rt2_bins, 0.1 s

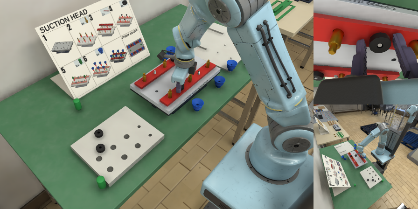R 453 -18 106, 0 1 -100, -38 93 1, 38. Base. Camera 31 583 769, 46 -50 -73, -74 -67 0

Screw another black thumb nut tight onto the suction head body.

0 130 130 128 127 128 170 121 128 128 128
